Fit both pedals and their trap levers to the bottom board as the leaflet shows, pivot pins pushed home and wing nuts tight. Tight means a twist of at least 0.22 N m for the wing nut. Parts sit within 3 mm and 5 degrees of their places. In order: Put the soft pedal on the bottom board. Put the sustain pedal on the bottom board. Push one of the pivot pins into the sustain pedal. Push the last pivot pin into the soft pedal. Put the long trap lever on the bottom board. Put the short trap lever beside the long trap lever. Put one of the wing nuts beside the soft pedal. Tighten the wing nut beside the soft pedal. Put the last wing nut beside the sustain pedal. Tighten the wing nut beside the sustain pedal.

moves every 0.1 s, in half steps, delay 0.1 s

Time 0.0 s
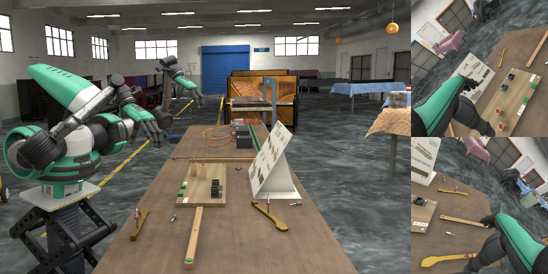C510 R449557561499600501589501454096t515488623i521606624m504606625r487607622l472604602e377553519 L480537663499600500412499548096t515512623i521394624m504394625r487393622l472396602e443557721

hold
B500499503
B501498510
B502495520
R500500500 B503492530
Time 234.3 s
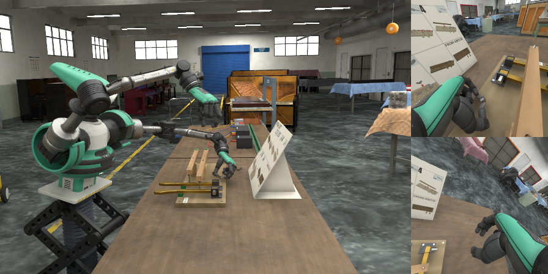C510 R503546586499600501585502447031t515524625i524569625m507570625r490540566l478539560e405518566 L515621661463585462430501571019t518477606i517430608m506456568r490459561l479460555e447576744

L504466499m500499498r499499498
L503474500
L500482500
L500490500
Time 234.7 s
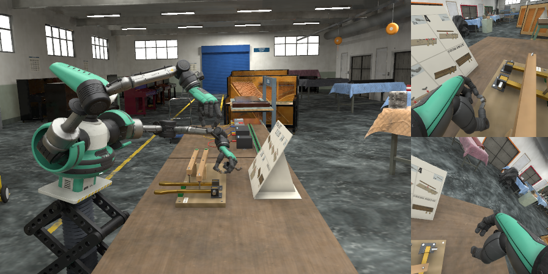C510 R503546586499600501585502447031t515524625i524569625m507570625r490540566l478539560e405518566 L516614660463585462430501571019t518477606i517430608m506456565r490458558l478459553e448575744

hold
L500498500
hold
hold
L500494503503498498500
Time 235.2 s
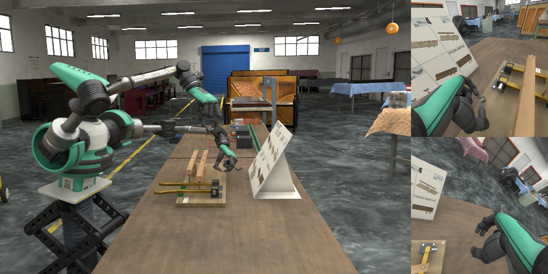C510 R503546587499600501585502447031t515524625i524569625m507570625r490540566l478539560e405518566 L516613660463585462430501571019t518477606i517430608m506455565r490458558l478459553e448574744

L497490507505494494500
L497486509509492491500
L495484513511490492500
L495480518515486490500
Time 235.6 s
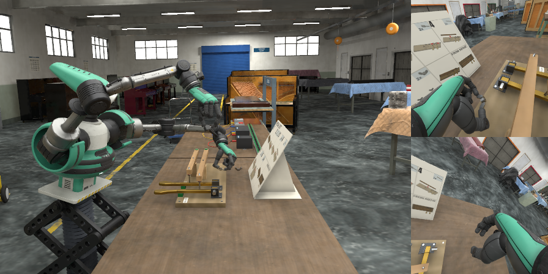C510 R503546587499600501585502447031t515524625i524569625m507570625r490540566l478539560e405518566 L516611662468588464427501568019t518477606i517430608m506455565r490458558l478459553e447573745

L494480519518484487500i501506498m500500499r500500499l500500499
L496480522521482485500t499497499i501507497
L496480525524478486500t499496499m500500498r500499498
L495478528529476485500t499495499i502508497
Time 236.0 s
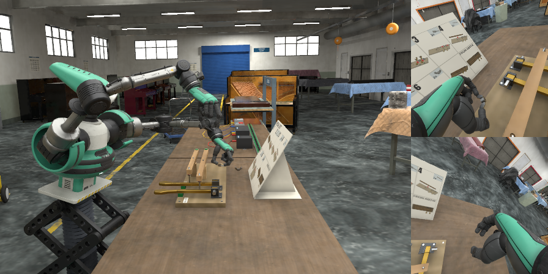C510 R503546587499600501585502447031t515524625i524569625m507570625r490540566l478539560e405518566 L516608667481594474419500558019t517477606i517430608m506455564r490458557l478459552e443569750

L496478529533474484500t499494498i501509496l500499499e491476509
L498480528536472485500t500493498i502510496
L499482530537472486500
L500486532536472489500
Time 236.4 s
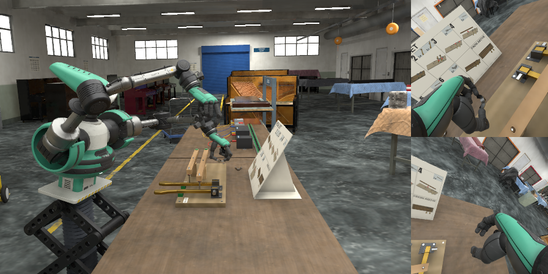C510 R503546587499600501585502447031t515524625i524569625m507570625r490540566l478539560e405518566 L516603674495600494409498541019t517477607i517431608m507455563r490457556l478458551e441565751

L500488532538472491500
L500490532539472493500
L500494532540472494500
L500498532539470497500
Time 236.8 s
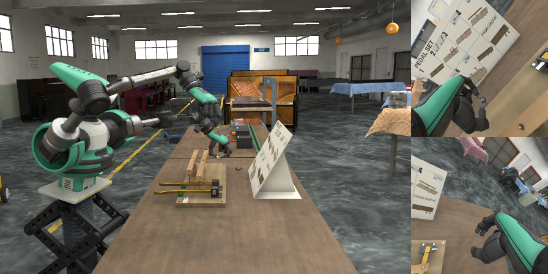C510 R503546587499600501585502447031t515524625i524569625m507570625r490540566l478539560e405518566 L516601681500598519402496521019t517478607i517431608m507455563r490457556l478458551e444563748

L501502533539470500500
L501504533540472501500
L501510533539472504500e531488457
L502514530538472505500
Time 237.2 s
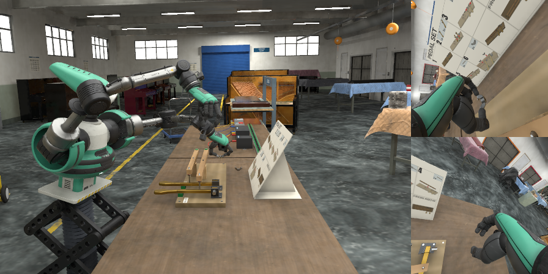C510 R503546587499600501585502447031t515524625i524569625m507570625r490540566l478539560e405518566 L516601689494589544400494498019t517478607i517431608m507455563r490457556l478458551e450562742

L503518532539472507500
L502524530538474510500
L502528530536474509500
L501532526531476510500
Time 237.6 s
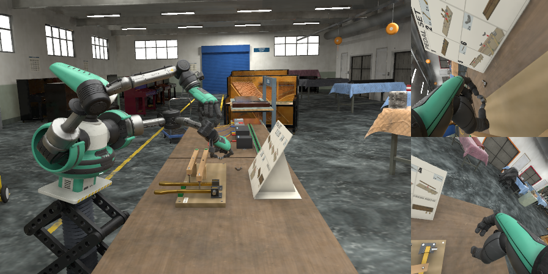C510 R503546586499600501585502447031t515524625i524569625m507570625r490540566l478539560e405518566 L516605697479574564403493477019t517478607i517431608m507455563r490457556l478458551e455561733

L503536522527478511500t500494497i501508497e521504454
L504538517521484510500i501507497e517498459
L504534512516488506500t499497498i500504498e515500463
L500532507512490504500e511506470
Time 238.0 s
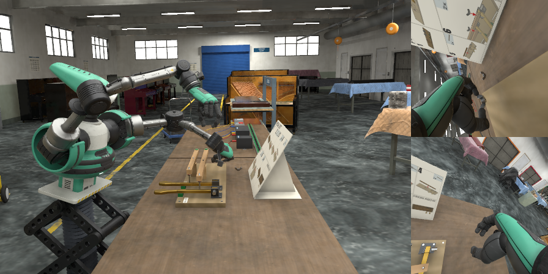C510 R503546586499600501585502447031t515524625i524569625m507570625r490540566l478539560e405518566 L517611701465560572408492461019t518477607i517431608m507455563r490457556l478458551e460562724

L501526504509492503500t499498499m500500501r500500501l501501501e509508474
L500522503507496503500e506508484
L500516500504498502500
L500508500
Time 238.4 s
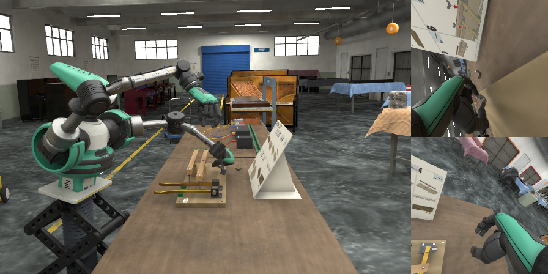C510 R503546586499600501585502447031t515524625i524569625m507570625r490540566l478539560e405518566 L516617702459554574410492456019t517477607i517430608m506455564r490457557l478459552e462563718

hold
hold
hold
L500504500
L499510498e501496494
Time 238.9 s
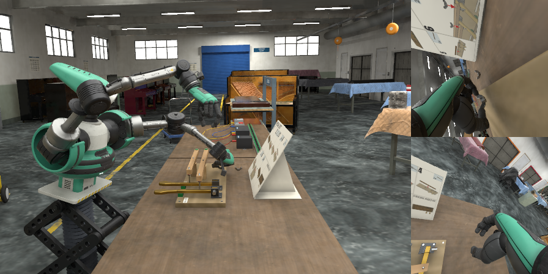C510 R503546587499600501585502447031t515524625i524569625m507570625r490540566l478539560e405519566 L516617702459554574411492456019t517477607i517430608m506455564r490457557l478459552e462564718

L499510498e501492492
L500506500e501492494
L500504500e503496493
L500502497
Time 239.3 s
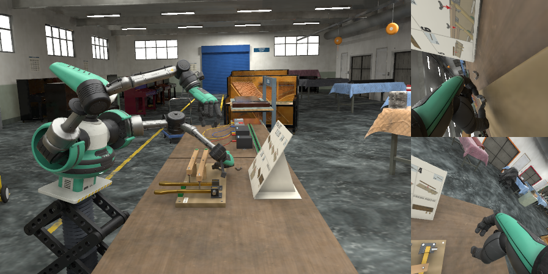C510 R503546587499600501585502447031t515524625i524569625m507570625r490540566l478539560e405518566 L517619702459554574411492456019t517477607i517430608m506455564r490457557l478459552e462563717

Lt500497499i501506498
L502502499t500498499i501505498
Lt501497499i501506498
Lt501496499m500500499r500500499
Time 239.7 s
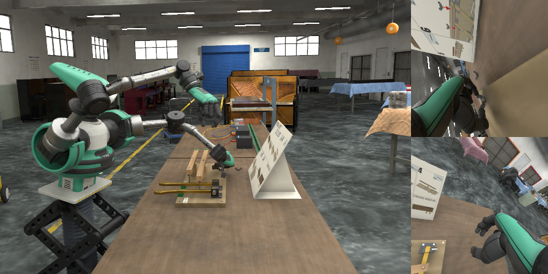C510 R503546587499600501585502447031t515524625i524569625m507570625r490540566l478539560e405518566 L517619702459554574411492456019t516477607i517430608m506455564r490457557l478459552e462563716

Lt501497499i501505498
Lt500499500i500502500m500500499r500500499
L500502500498500501500t500501500i500499500m500500501r500500501
Lt500502500i500498500m500500501
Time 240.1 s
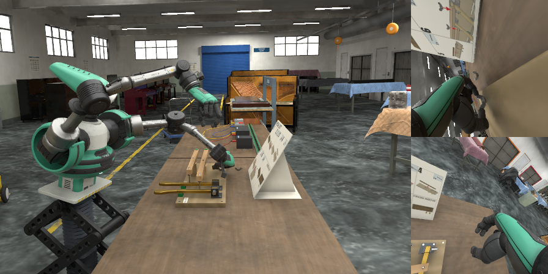C510 R503546586499600501585502447031t515524625i524569625m507570625r490540566l478539560e405518566 L517619702459554574411492456019t516477607i517430608m507455563r490457556l478459552e462563716

L498498501t500503500i500497500
L498486501t500503500i500497500
L501474502t499505500i499494500m500501503r500501502l500500502
L500466500496500498500t499505501i499493501m500501506r500500503
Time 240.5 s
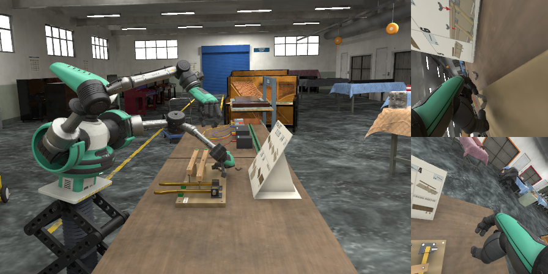C510 R503546586499600501585502447031t515524625i524569625m507570625r490540566l478539560e405518566 L517619702459554573411491456024t516480607i517428608m506455564r490457557l478459552e462562716

L500462500491500494500i499495501m500500506r500502506l501502505
L500468500478496489500m500500506r500500504
L500482500463492482500m500500504r500500502l500500503
L498488501453490474500m500500503r500500502l500500502
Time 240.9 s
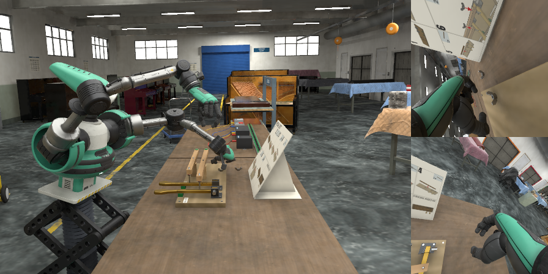C510 R503546586499600501585502447031t515524625i524569625m507570625r490540566l478539560e405518566 L517612702461561568411492456031t515485608i516421609m506456571r490459563l479461556e461559721

L498490501448490471500m500500502l500500502
L498490501447490469500
L498492501448490468500r500501501
L497496502456490472500r500501501e455504565
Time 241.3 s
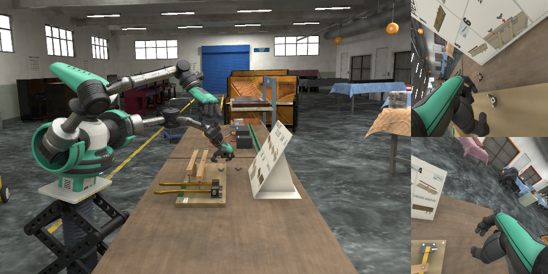C510 R503546587499600501585502448031t515524625i524569625m507570625r490540566l478539560e405518566 L517611701470585543412493453031t515485608i516421609m506456574r490459564l479461559e454560735

L497498502462492477500l500500501
L496500501473496482500r500500501
L497502502482496488500
L498502501491498494500
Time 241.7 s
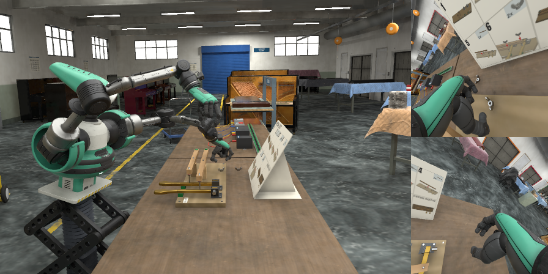C510 R503546587499600501585502447031t515524625i524569625m507570625r490540566l478539560e405518566 L517611700488599512414495450031t515485608i516421609m506456574r490460566l478461560e446561746

hold
hold
hold
L498498501498504501500
L498496504498508501500
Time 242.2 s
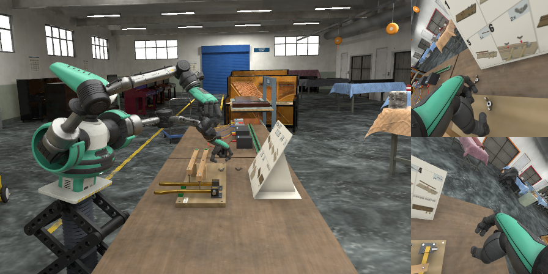C510 R503546586499600501585502447031t515524625i524569625m507570625r490540566l478539560e405518566 L517612700490599508414496449031t515485608i516421609m506456574r490459566l478461560e444562748

L500496503500508500500
hold
hold
hold
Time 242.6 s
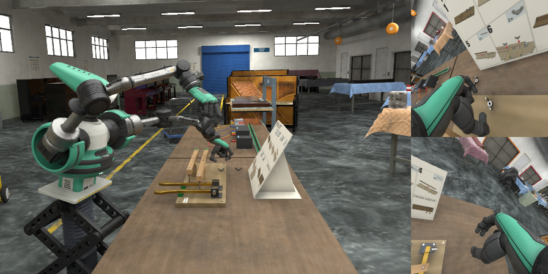C510 R503546587499600501585502447031t515524625i524569625m507570625r490540566l478539560e405518566 L517611700490599508412495453031t515485608i516421609m506456574r490459566l478461560e443562749

L497508500
L497516500
L497526500
L499528498
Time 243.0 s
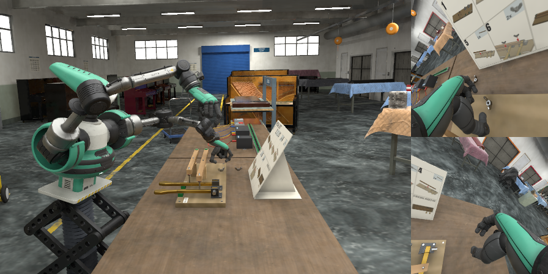C510 R503546587499600501585502447031t515524625i524569625m507570625r490540566l478539560e405518566 L517614700490599508412495453031t515485608i516421609m506456574r490459566l478461560e443562749

L499530498
L498526501
L498520501
L500514500
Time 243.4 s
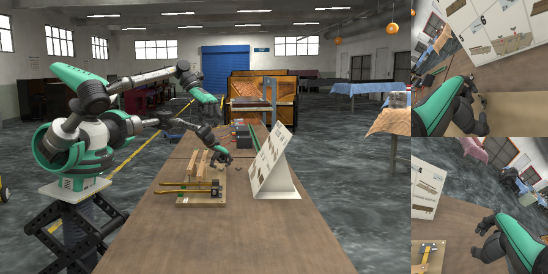C510 R503546586499600501585502447031t515524625i524569625m507570625r490540566l478539560e405518566 L517619700490599508412495453031t515485608i516421609m506456574r490459566l478461560e444564749

hold
hold
hold
L500502500507496495500t501495499i501504499
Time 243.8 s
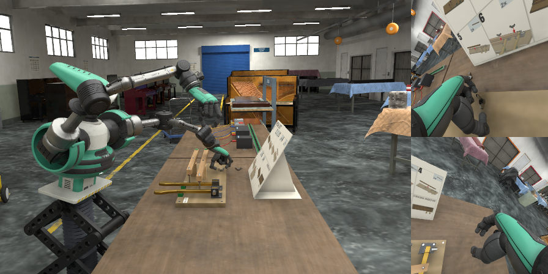C510 R503546586499600501585502447031t515524625i524569625m507570625r490540566l478539560e405518566 L517621700490599508412495453031t515485608i516421609m506456574r490459566l478461560e444564749

L502506499511494492500
hold
Lt500497499i500505500
Lt500497500i500505500
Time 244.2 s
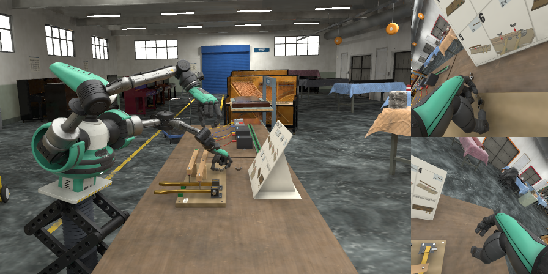C510 R503546586499600501585502447031t515524625i524569625m507570625r490540566l478539560e405518566 L517622700493599513413501450025t516480607i517425608m506456574r490459566l478461560e445565747

Li500505500
Lt501498500i501505500
Lt500501499i500502499
Lt500497499i501504498m500500498r500500498l501500498
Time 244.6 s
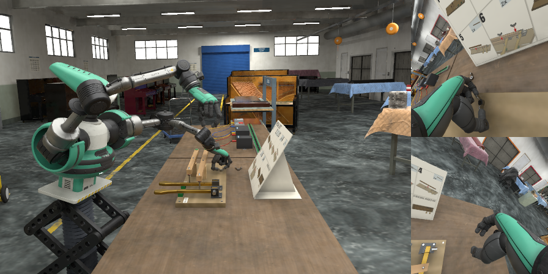C510 R503546587499600501585502447031t515524625i524569625m507570625r490540566l478539560e405518566 L517622700493599513413501450020t516479607i517430608m506456574r490459566l478461560e445565747

Lt500493498i501507497m500500497r500500497
Lm500500497l501500497
Lt501491497i501509497m500500497r500500497
Lm500500497r500500497l501500498
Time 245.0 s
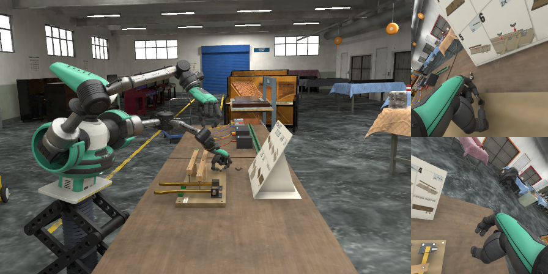C510 R503546587499600501585502447031t515524625i524569625m507570625r490540566l478539560e405518566 L517622700493599513413501451019t516478606i517431607m506456571r490459564l479461558e445565747

Lm500500497l500500498
Lt501492498m500500497r500500497l500500498
Lm500500497l500500498
hold
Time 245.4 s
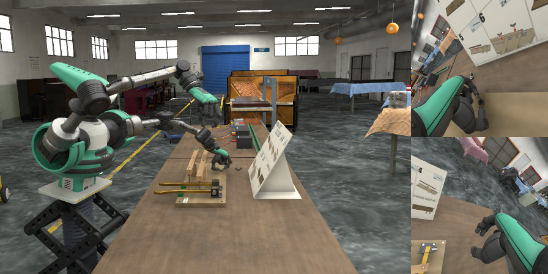C510 R503546586499600501585502447031t515524625i524569625m507570625r490540566l478539560e405518566 L517622700493599513413501451018t517477606i517431607m507456567r490460560l479460555e445565747

Lm500500497r500499497l500499498
hold
L501498502503500500500
L501494502t500492497m500499498r499499499l500499498
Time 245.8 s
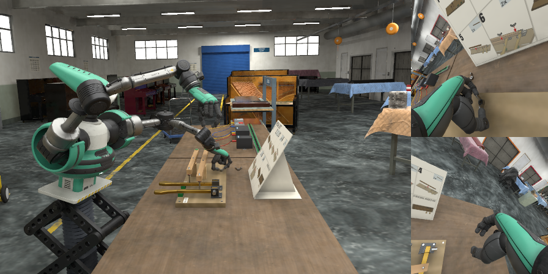C510 R503546586499600501585502447031t515524625i524569625m507570625r490540566l478539560e405518566 L517622700493599513413501451019t517477607i517431607m507456564r490459558l479460553e445565747

L500488500
L500480500
L500470500r500499499
L500460500e498484501
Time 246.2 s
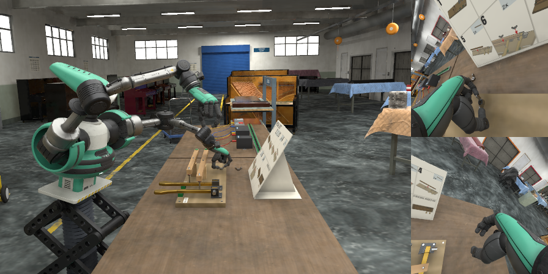C510 R503546586499600501585502447031t515524625i524569625m507570625r490540566l478539560e405518566 L517619700493599514413501451019t517477606i517430608m507455563r490458557l478459551e445564747

L504450495500502500500e502482496
L507444485500506500500e506480491
L510446466500508500500
L512452443500512500500
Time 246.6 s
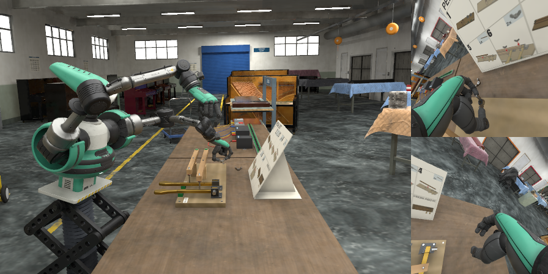C510 R503546587499600501585502447031t515524625i524569625m507570625r490540566l478539560e405518566 L518609698494599514412501453019t517477606i517430608m507455562r490458556l478459551e445561747

L506456421500514500500
L494460407500514500500
L477464397500516500500
L460466394500516500500e528476446
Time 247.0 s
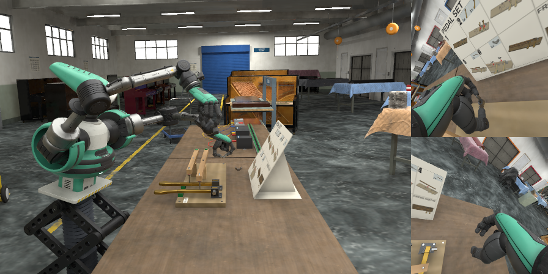C510 R503546586499600501585502447031t515524625i524569625m507570625r490540566l478539560e405518566 L519601684495599514408501460019t517477606i517430608m507455562r490458556l478459551e452557738

L440468393500516500500e523476450
L427472395500516500500e521476449
L418478396500514500500e519480447
L414486401498514501500e519484440
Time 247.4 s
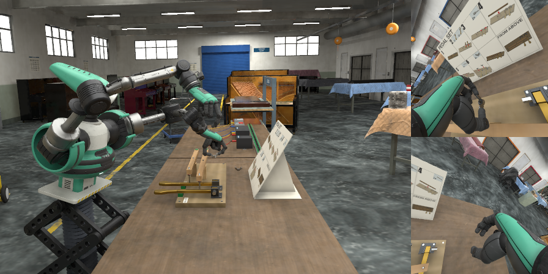C510 R503546586499600501585502447031t515524625i524569625m507570625r490540566l478539560e405518566 L506594659497599515404501473019t517477606i517430608m507455562r490458556l478459551e457553727

L414492411498512501500e513474442
L419498425500512503500e507458447
L429504440501510502500e498454455
L440510452500508500500e496460459
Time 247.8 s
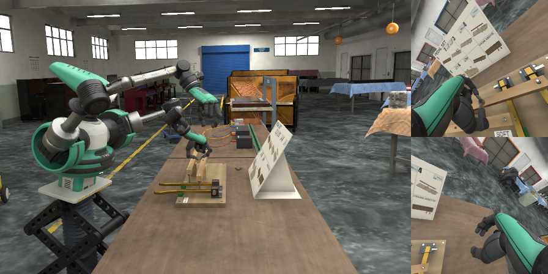C510 R503546586499600501585502447031t515524625i524569625m507570625r490540566l478539560e405518566 L489593642498599515402501481019t517477606i517430608m507455562r490458556l478459551e460547716

L455518468500506500500e497474471
L473518482e497484482
L488512494500502503500
hold
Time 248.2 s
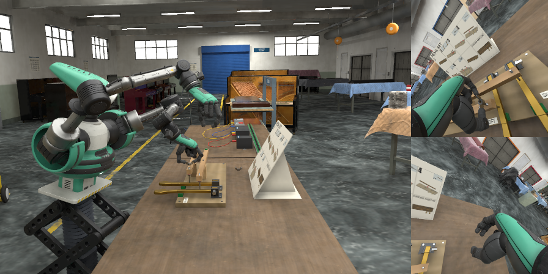C510 R503546586499600501585502447031t515524625i524569625m507570625r490540566l478539560e405518566 L481596636499599516401501485019t517477606i517430608m507455562r490458556l478459551e459541709

hold
hold
L500500500
L500502500499500498500
L498504501
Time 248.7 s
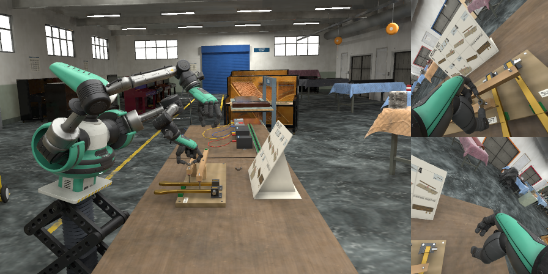C510 R503546586499600501585502447031t515524625i524569625m507570625r490540566l478539560e405518566 L481597636498599516401500485019t517477606i517430608m507455562r490458556l478459551e459541709

L498504501499502498500
L498504501
L500504500t499492497i502510497r500499500
L500504500
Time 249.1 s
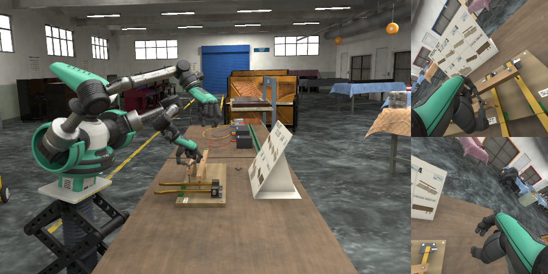C510 R503546586499600501585502447031t515524625i524569625m507570625r490540566l478539560e405518566 L481597636499599515401501486019t517477606i517430608m507455562r490458556l478459551e459541709

hold
L498502501
hold
L498500501
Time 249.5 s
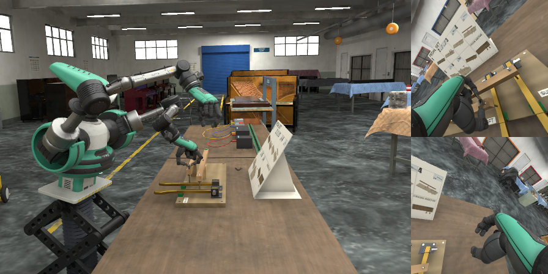C510 R503546586499600501585502447031t515524625i524569625m507570625r490540566l478539560e405518566 L481598636499599515401501486019t516477606i518430608m507455562r490457556l478459551e459541709

hold
L499500498
hold
L500504500
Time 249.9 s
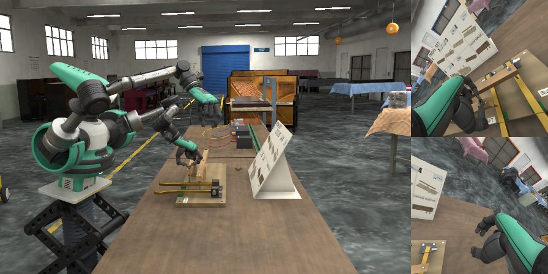C510 R503546586499600501585502447031t515524625i524569625m507570625r490540566l478539560e405518566 L481598636499599515401501486019t516477606i518430608m507455562r490457556l478459551e459541709

L501504502
L500506500
hold
hold
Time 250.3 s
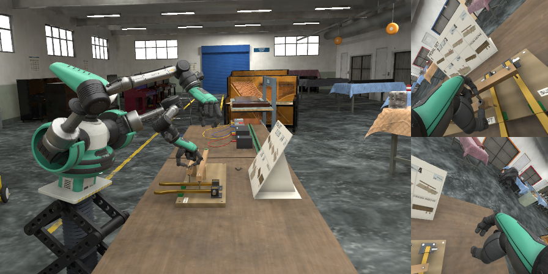C510 R503546586499600501585502447031t515524625i524569625m507570625r490540566l478539560e405518566 L481599636499599515401501486019t516477606i518431608m507455562r490457556l478459551e459542709

hold
L500502500500518500500
L500502500500540500500
L500502503500562500500
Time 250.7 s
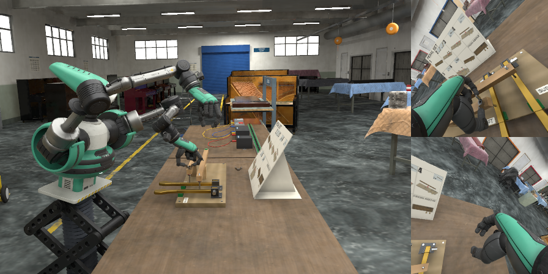C510 R503546586499600501585502447031t515524625i524569625m507570625r490540566l478539560e405518566 L481599636501599515400502494019t516477606i517431608m507455562r490457556l478459551e459542710

L501504502498576501500e482514579
L500504500498584501500
L500502500500586500500
L500502500500588500500
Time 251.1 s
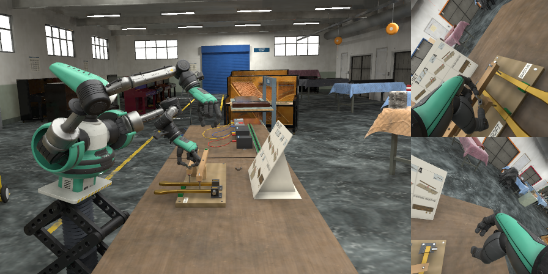C510 R503546587499600501585502447031t515524625i524569625m507570625r490540566l478539560e405519566 L481599636507599513408501539019t516477606i517431608m507455562r490457556l478459551e456545724

L500502500500588500500e471530564
L498502501498586501500
L500502503498580501500
L501502502498570501500t501493498
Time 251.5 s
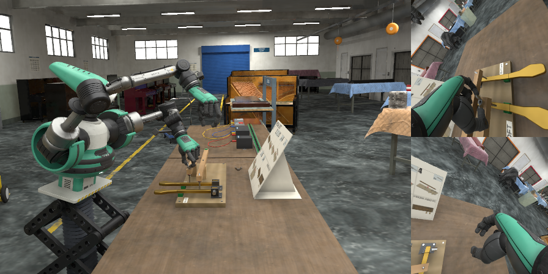C510 R503546587499600501585502447031t515524625i524569625m507570625r490540566l478539560e405518566 L481599635513599506454501589019t516477606i517431608m507455562r490457556l478459551e451551737

L500502500498556501500
L500502500498534501500
hold
hold
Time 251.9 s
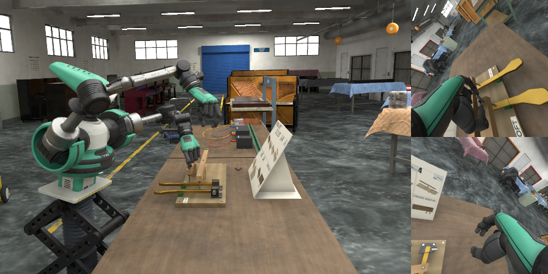C510 R503546586499600501585502447031t515524625i524569625m507570625r490540566l478539560e405518566 L482599635514599501484501599019t517477606i517431608m507455562r490457556l478459551e450555740

L498504501500500500500
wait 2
L498498501
L498492501
hold
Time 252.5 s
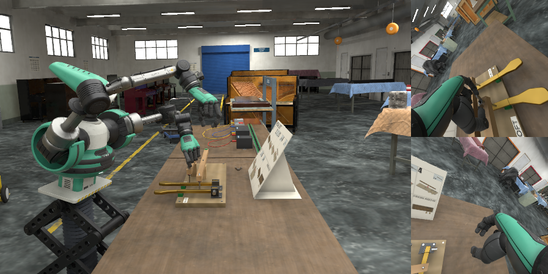C510 R503546586499600501585502447031t515524625i524569625m507570625r490540566l478539560e405518566 L482599635515599500485502599019t517477606i517431608m507455562r490457556l478459551e450555740

hold
L498494501
hold
hold
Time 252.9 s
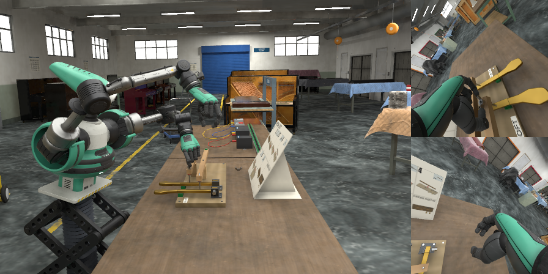C510 R503546586499600501585502447031t515524625i524569625m507570625r490540566l478539560e405518566 L482599635514599501485501599019t517477607i517431608m507455562r490457556l478459551e450555740

hold
Li501509496
L500494500t500496498i500505498
L499492498t500501500i501500500
L499488498500494500500i500499500e498486501
L497484500498484501500t499502500i500498500
